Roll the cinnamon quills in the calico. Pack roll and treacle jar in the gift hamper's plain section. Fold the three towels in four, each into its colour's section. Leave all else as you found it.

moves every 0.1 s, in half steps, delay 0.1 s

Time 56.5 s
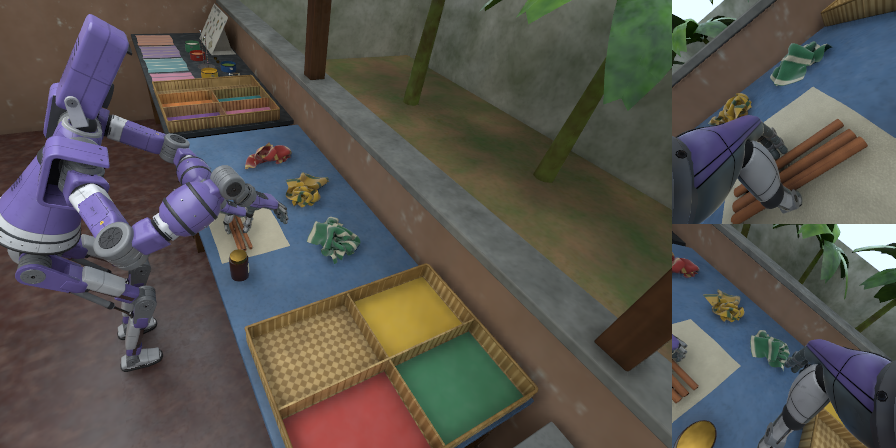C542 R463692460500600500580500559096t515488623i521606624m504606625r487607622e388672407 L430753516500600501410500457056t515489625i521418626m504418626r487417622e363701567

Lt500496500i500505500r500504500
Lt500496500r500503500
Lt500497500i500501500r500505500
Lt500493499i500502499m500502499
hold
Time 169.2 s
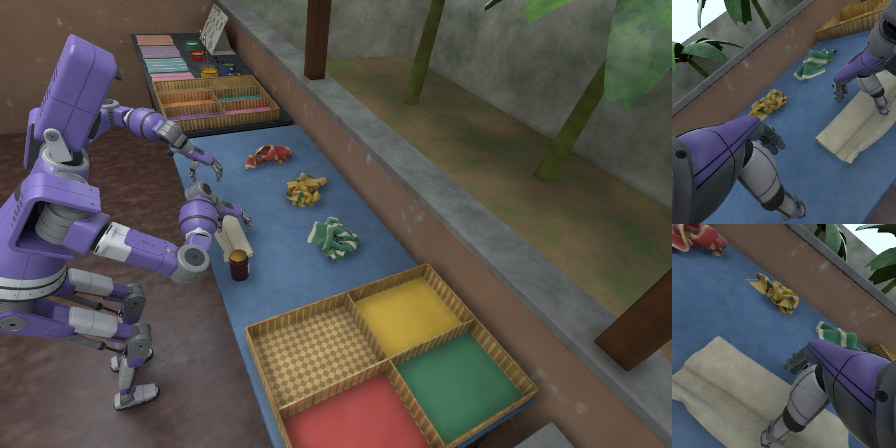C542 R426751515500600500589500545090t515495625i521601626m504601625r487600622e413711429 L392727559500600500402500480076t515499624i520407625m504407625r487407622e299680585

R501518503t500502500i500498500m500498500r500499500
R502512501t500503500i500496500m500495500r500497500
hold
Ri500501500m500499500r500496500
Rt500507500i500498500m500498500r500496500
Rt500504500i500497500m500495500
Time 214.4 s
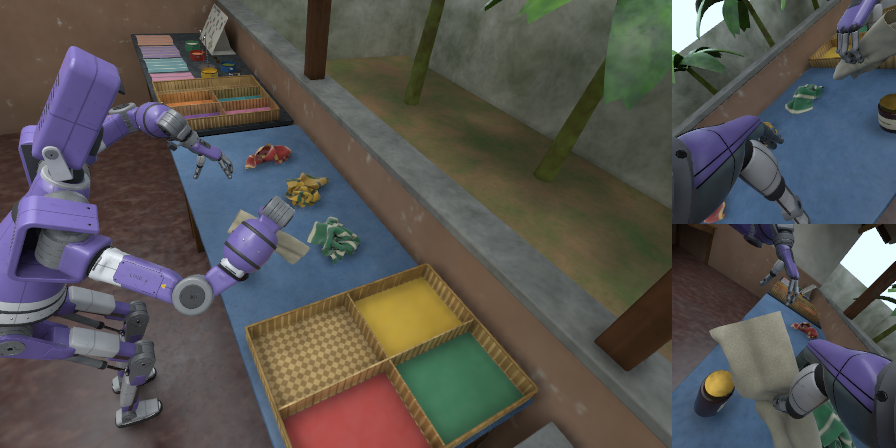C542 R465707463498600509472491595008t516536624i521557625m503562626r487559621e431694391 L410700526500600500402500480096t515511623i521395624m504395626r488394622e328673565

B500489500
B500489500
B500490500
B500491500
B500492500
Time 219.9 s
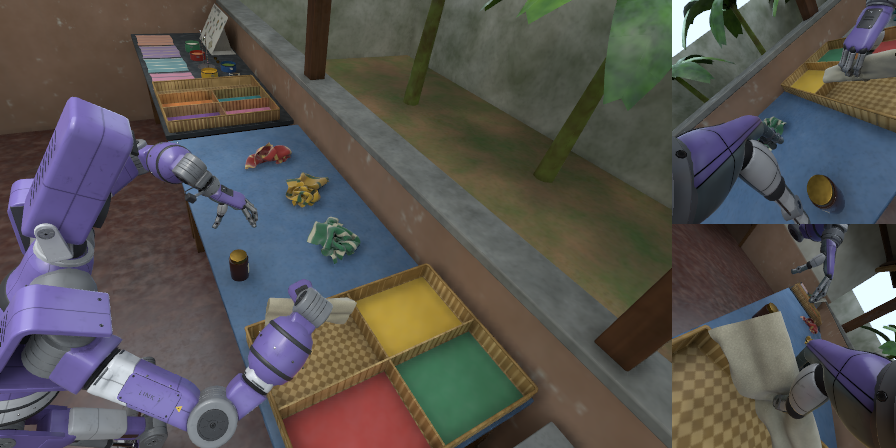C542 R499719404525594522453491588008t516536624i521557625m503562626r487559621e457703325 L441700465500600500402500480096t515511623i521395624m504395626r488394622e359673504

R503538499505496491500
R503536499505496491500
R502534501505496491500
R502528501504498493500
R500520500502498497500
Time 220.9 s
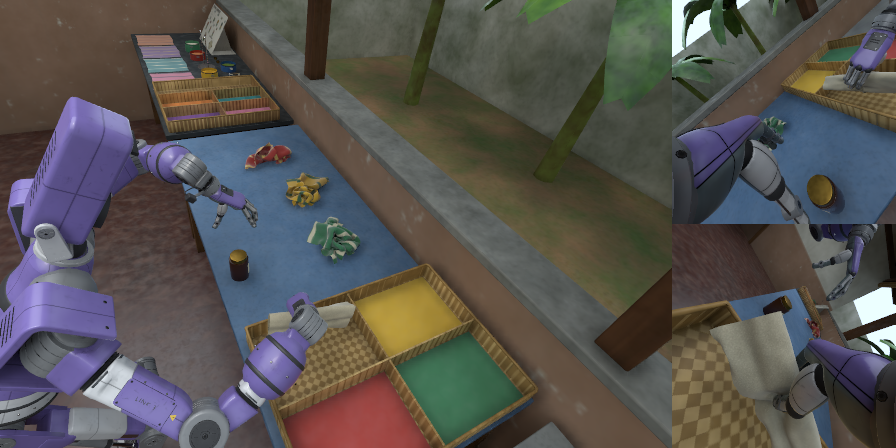C542 R500731404532590529448491585008t516536624i521557625m503562626r487559621e452709322 L441700465500600500402500480096t515511623i521395624m504395626r488394622e359673504

hold
hold
hold
R498504499
R498510499502498501500
R497518498502494504500
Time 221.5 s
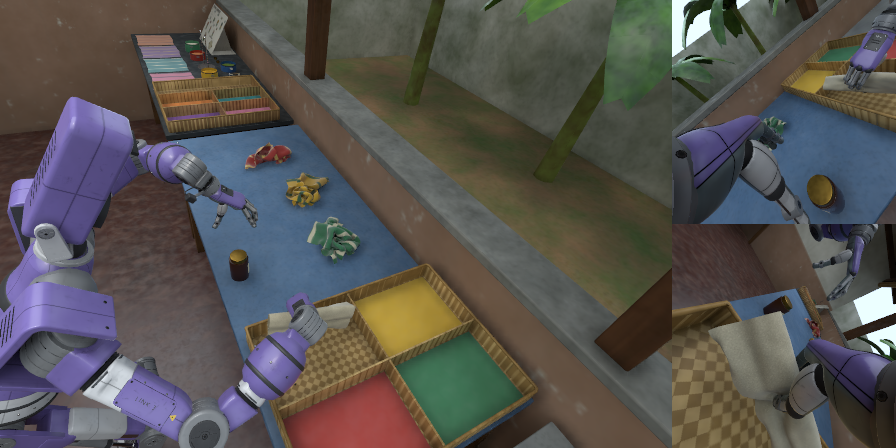C542 R500731404532590529448491585008t516536624i521557625m503562626r487559621e452710322 L441700465500600500402500480096t515511623i521395624m504395626r488394622e359673504

R495522497503494506500
R494526494503494506500
R494528494503494506500
R496528495505494507500
R498526496504494509500
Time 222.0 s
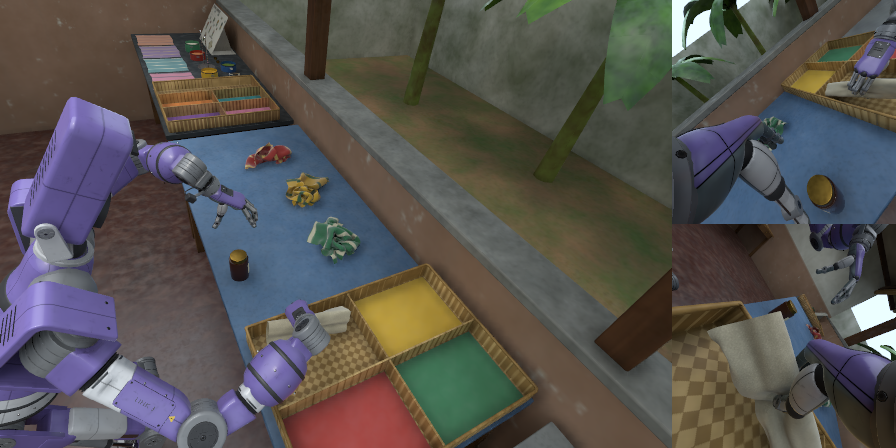C542 R499738403525591533444485582008t516536624i521557625m503562626r487559621e451712322 L441700464500600500402500480096t515511623i521395624m504395626r488394622e359673504

R499520497502496508500
R502516497502498508500
R504516493501498510500
R506516490501498510500
R508514486501498510500
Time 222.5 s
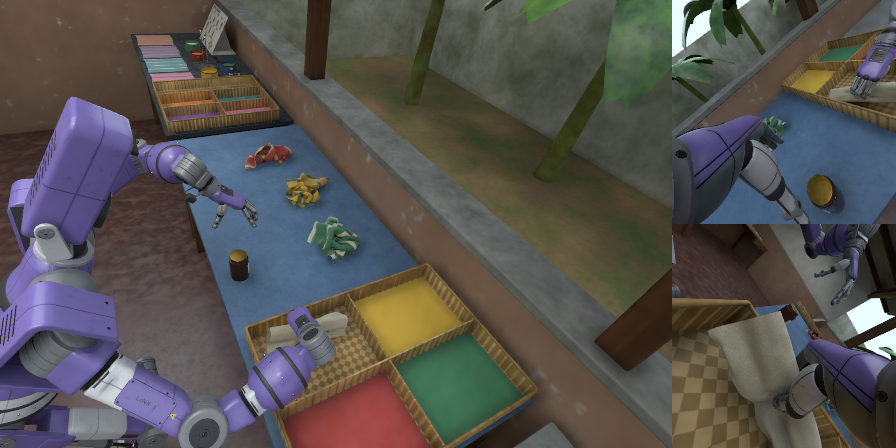C542 R499743402516592536443479579008t516536624i521557625m503562626r487559621e450713324 L441700464500600500402500480096t515511623i521395624m504395626r488394622e359673504

R509512484501500510500
R509512484501500510500
R507512488501498510500
R508510486501498510500
R509510484500498507500
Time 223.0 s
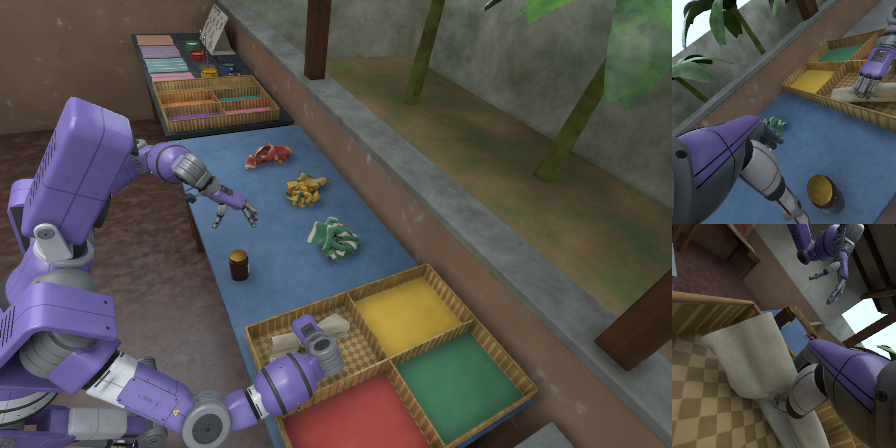C542 R501747398506592538444472578008t516536624i521557625m503561626r487559621e452712327 L441700465500600500402500480096t515511623i521395624m504395626r488394622e359673504

R510510483500498507500t500510497i500495499m501496499
R509510484502498508500t500512496i500494498m501495498
R509508484502498508500t501514495i500493498
R506508485500498507500t501516494i499492497m500494498r501497499
R506506490500500504500t501518494i499491497m500494498
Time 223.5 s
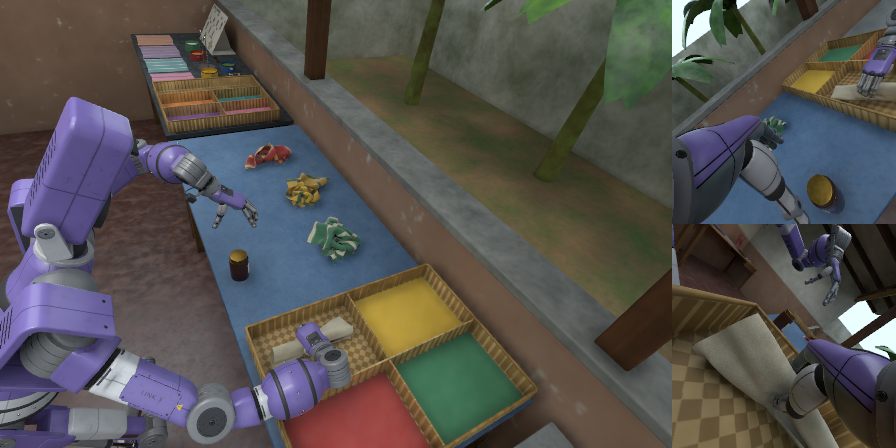C542 R503749394499592540445467576007t516536624i521557625m504561625r487560622e453710329 L441700465500600500402500480096t515511623i521395624m504395626r488394622e359673504

R504504493t501516494i499492497
R502502497499500502500t501517494i500491497
Rt501518493i500490496
hold
hold
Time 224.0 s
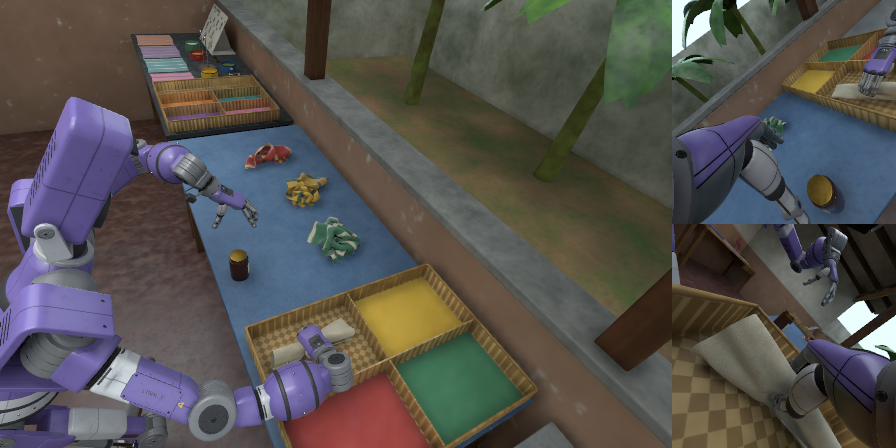C542 R503749393498592540445466576007t516537624i521557625m504560625r488560622e454709330 L441700465500600500402500480096t515511623i521395624m504395626r488394622e359673504

R501502498t500512496i499494498m500496498r500498499
R502500497t500510497m500496499
R503500495t500507498i500497499m500497499r500499500
R503498495498500499500t499500500i500501500m501500500r500501500
R503498495t499494500i500506500m500504500r500505500
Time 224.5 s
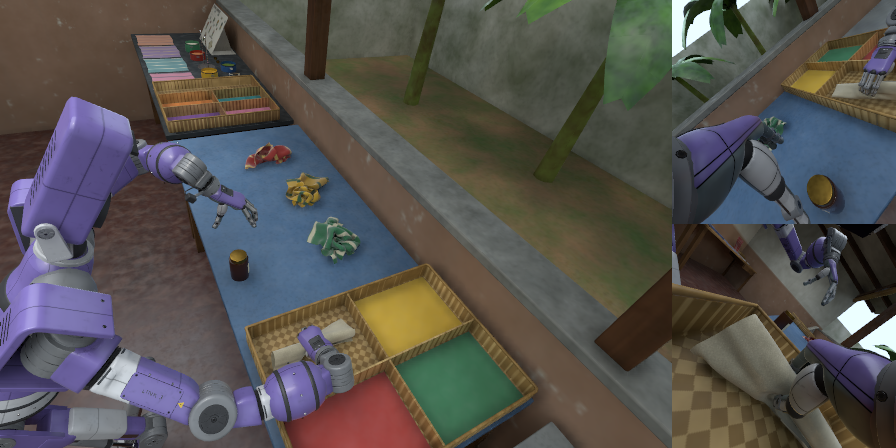C542 R504749392498592539445466576007t516536624i521558625m504560625r487560622e454709330 L441700465500600500402500480096t515511623i521395624m504395626r488394622e359673504

R503498495498500499500t499495501i500504501m500501500r500502500
R504498493497500498500t499489500i500509500m500507500r500507500
R505496491496500500500t500496500i500503500m500502500r500502500
R505496491494500499500t500493500i500507500m500507500r500507500
R505498491494500499500t500499500i500502500m500501500r500502500
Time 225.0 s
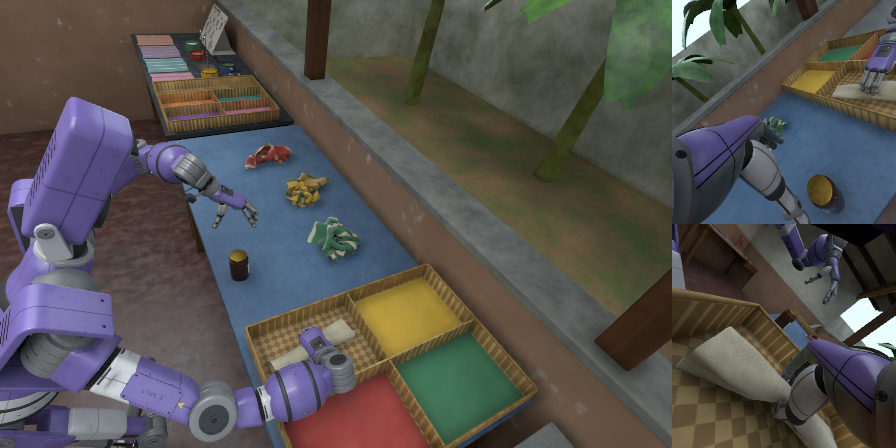C542 R505749390499593537445469577023t515527624i521566625m504566625r487566622e455708330 L441700464500600500402500480096t515511623i521395624m504395626r488394622e359673504

R505498491494498499500t500494500i500507500m500507500r500507500
R505498491492498498500t500499500i500501500m500501500r500501500
R506496494492500498500t500493500i500506500m500507500r500506500
R506494494494500499500t500498500i500502500m500502500r500501500
R504492493494500499500t500493500i500507500m500507500r500507500
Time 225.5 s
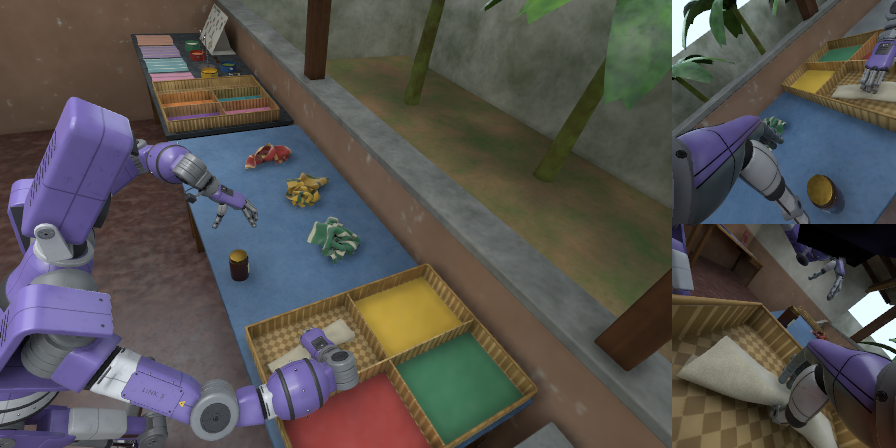C542 R506748388500595530444475579037t515520624i521573625m504574625r487574622e456706330 L441700464500600500402500480096t515511623i521395624m504395626r488394622e359673504

R502490492494500499500t500499500i500501500m500501500r500502500
R501484494496502500500t500493500i500506500m500506500r500507500
R500478496496502500500t500498500i500501500m500501500r500501500
R501472494496504500500t500494500i500506500m500505500r500505500
R501470494496504500500t500499500i500502500m500501500r500501500
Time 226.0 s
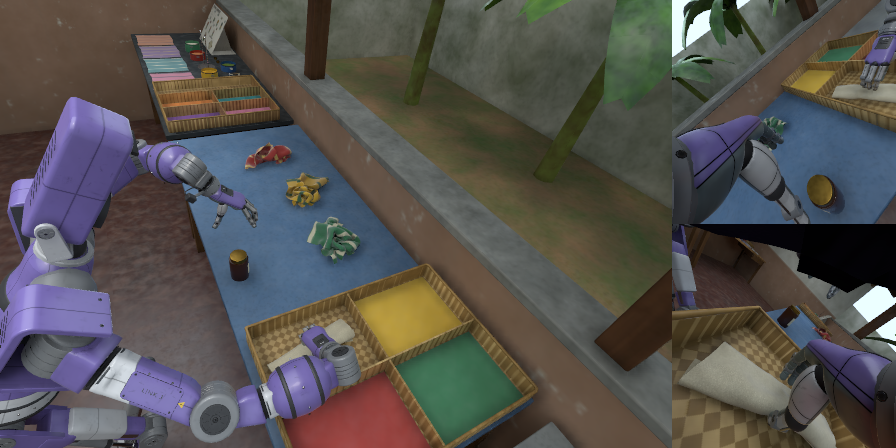C542 R507744386501597526445479581047t515515624i521578625m504578626r487579622e456705328 L441700464500600500402500480096t515511623i521395624m504395626r488394622e359673504

R500468493496504500500t500496500i500504500m500504500r500504500
R501464491494504499500
R501456487493508500500e502482476
R501450482492514502500
R501442475492518502500
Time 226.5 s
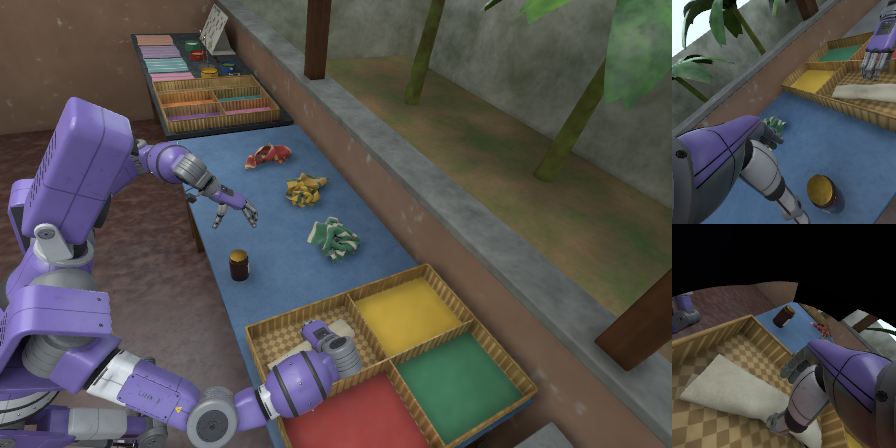C542 R507734383503598520449484585055t515512625i521582625m504582626r487583622e457702324 L441700465500600500402500480096t515511623i521395624m504395626r488394622e359673504

R502434469491522504500
R500432468491524504500
R499440469493522505500
R498454476494518503500
R498468483496512502500
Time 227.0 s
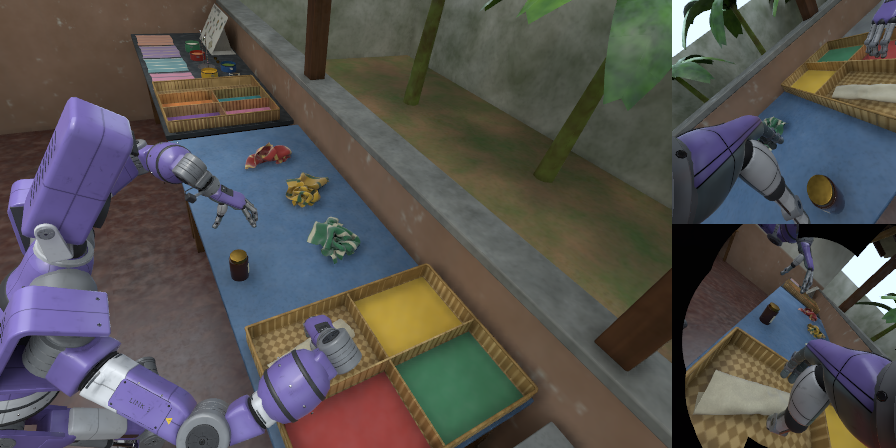C542 R507718375503599512468490594055t515511624i521582625m504582626r487583622e457696315 L441700464500600500402500480096t515511623i521395624m504395626r488394622e359673504

R500484493499506502500
R501494498499502502500
hold
hold
R500498496500504500500 L501506498i500501500r500501500
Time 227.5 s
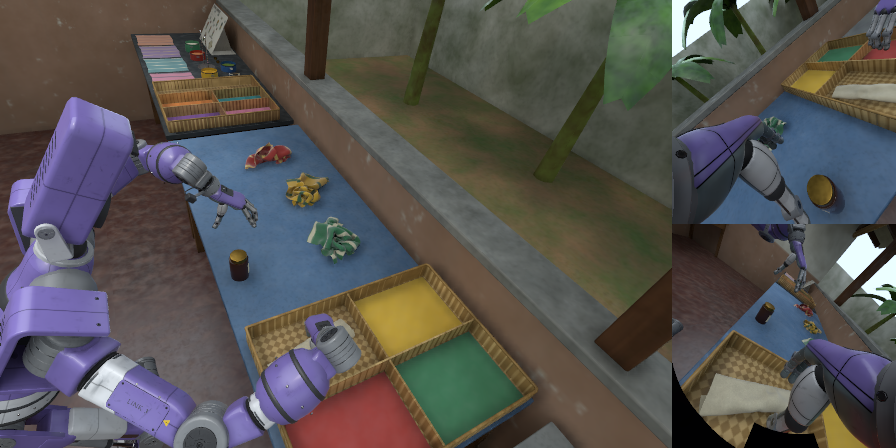C542 R507715373502599510472491596055t515511624i521582625m504582626r487583622e457694313 L441700465500600500402500480096t515511623i521395624m504395626r488394622e359673504

R502496492500508500500 L501514498500498500500t500499501m500501500
R505492484499514502500 L500526496500496500500r500501500
R505490480498518503500 L501536494500494500500t500498501i500501501m500502500r500502500
R508488475498524503500 L501546494500494500500r500501500
R509486473498528503500 L500550493500494500500i500502501m500502500r500502500
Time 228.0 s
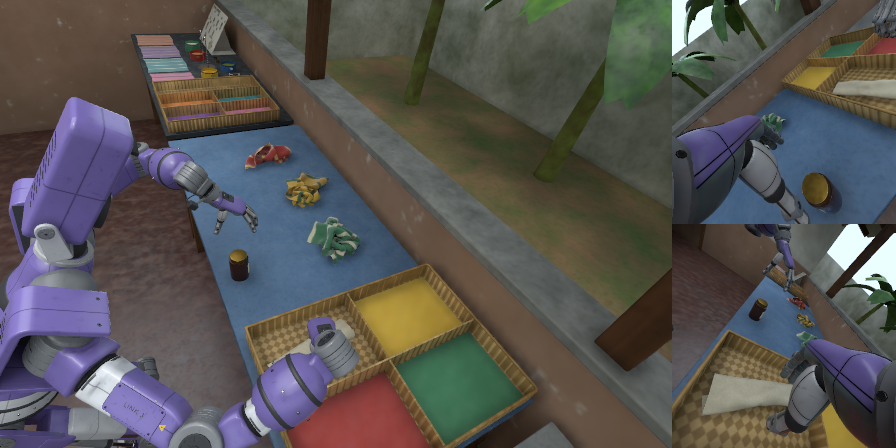C542 R508713370502600508483492598055t515511624i521582625m504582626r487583622e456694310 L441706464500600500403500477096t515509624i521396625m504396626r488396622e359675504

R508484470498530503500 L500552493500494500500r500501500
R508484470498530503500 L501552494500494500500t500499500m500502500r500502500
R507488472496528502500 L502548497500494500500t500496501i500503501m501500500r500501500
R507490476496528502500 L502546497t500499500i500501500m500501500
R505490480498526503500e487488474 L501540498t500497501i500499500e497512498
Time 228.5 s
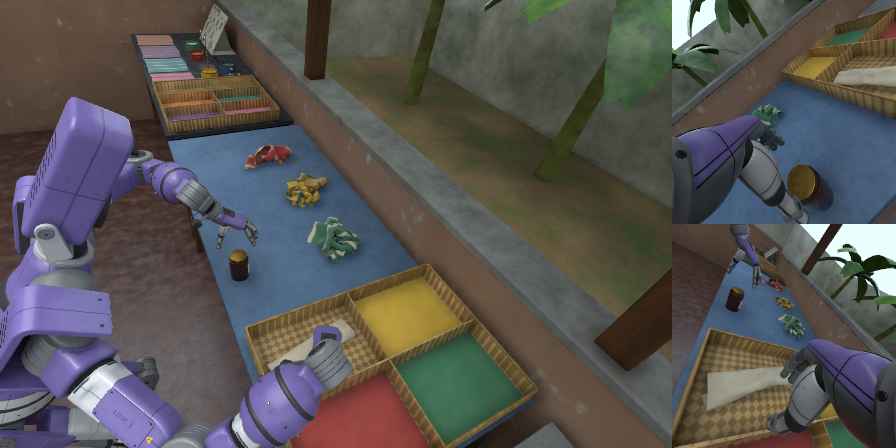C542 R510709362501600505511494599055t515511624i521582625m504582626r487583622e452692303 L441719462500600500404500472093t515507625i521399626m504398626r488398622e359681503

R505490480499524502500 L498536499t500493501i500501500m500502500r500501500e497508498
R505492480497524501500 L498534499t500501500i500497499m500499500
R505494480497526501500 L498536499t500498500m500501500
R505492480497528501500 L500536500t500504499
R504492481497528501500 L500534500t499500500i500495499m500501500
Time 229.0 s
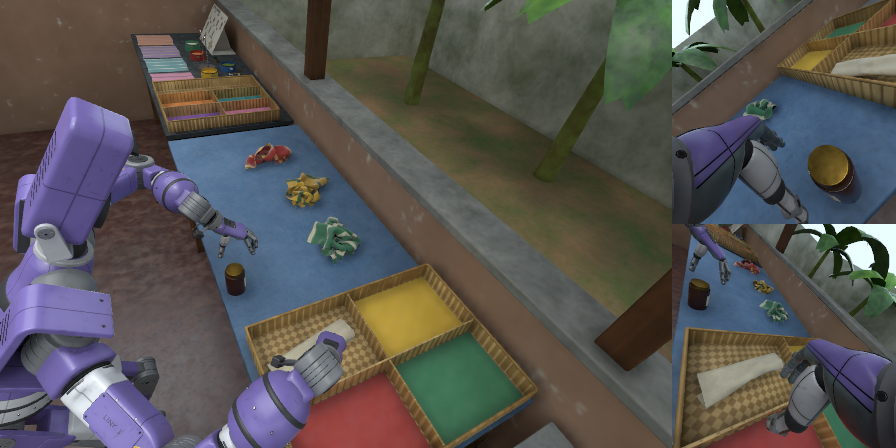C542 R511707357501600503534497594055t515511624i521582625m504582626r487583622e449689297 L441729462500600500404500472089t515504625i521402627m504399626r488399622e358685503

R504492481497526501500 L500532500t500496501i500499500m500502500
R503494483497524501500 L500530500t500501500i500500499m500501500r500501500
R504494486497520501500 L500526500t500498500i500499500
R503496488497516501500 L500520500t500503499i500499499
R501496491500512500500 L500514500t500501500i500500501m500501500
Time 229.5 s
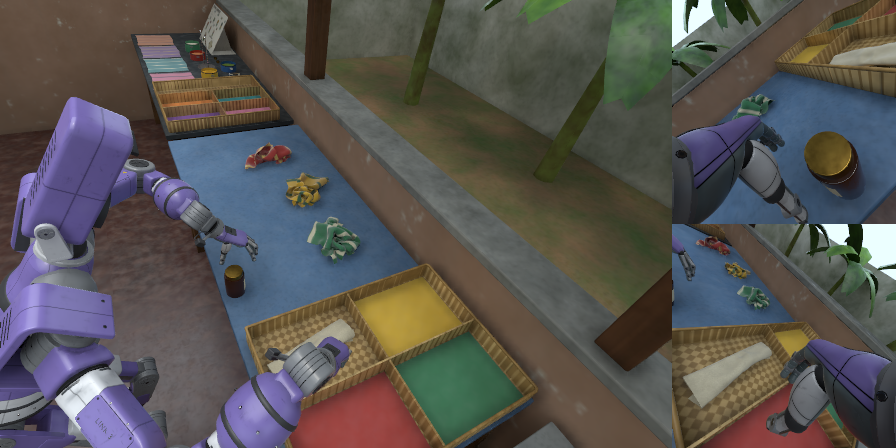C542 R512705352500600501554499584055t515511624i521582625m504582626r487583622e446687292 L441737462500600500404500472088t515503625i521399626m504401625r488400622e357689502

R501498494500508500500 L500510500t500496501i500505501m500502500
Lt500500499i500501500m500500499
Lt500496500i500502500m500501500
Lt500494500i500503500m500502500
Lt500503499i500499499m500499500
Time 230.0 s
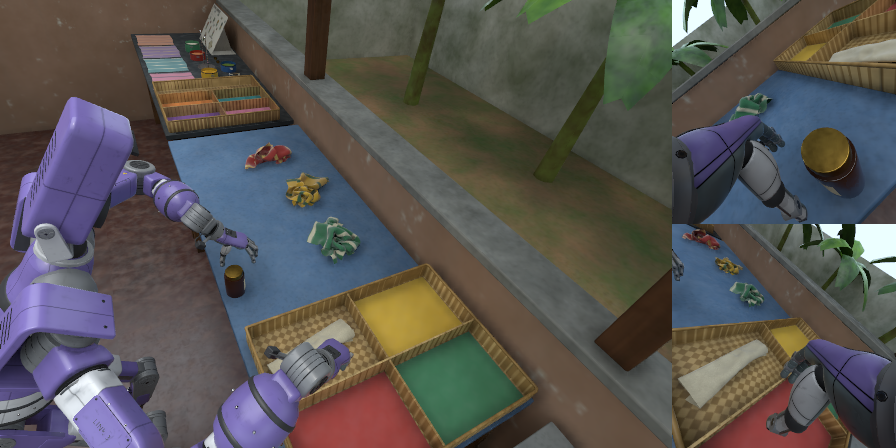C542 R513705351500600500558500582055t515511624i521582625m504582626r487583622e446687291 L441739462500600500404500472085t515502625i521402626m504402625r488400622e357690502

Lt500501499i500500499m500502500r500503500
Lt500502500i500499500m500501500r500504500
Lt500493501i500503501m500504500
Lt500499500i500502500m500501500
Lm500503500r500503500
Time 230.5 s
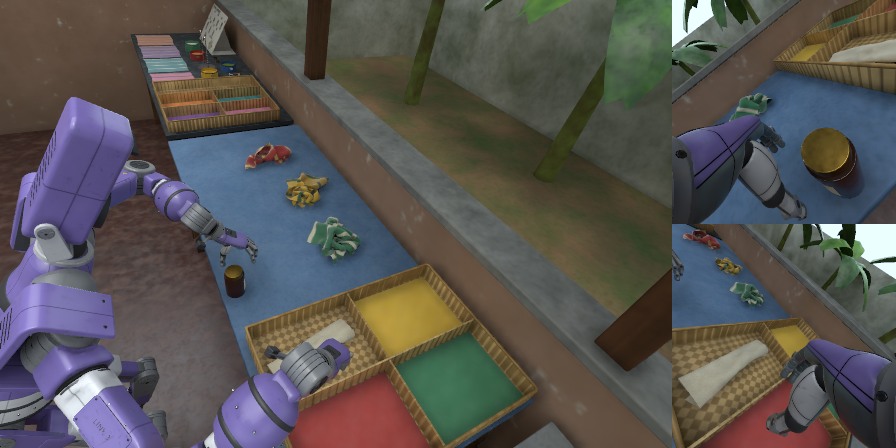C542 R513704351500600500558500582055t515511624i521582625m504582626r487583622e446687291 L441739462500600500404500472079t515499625i521404626m504405625r488403621e357690502

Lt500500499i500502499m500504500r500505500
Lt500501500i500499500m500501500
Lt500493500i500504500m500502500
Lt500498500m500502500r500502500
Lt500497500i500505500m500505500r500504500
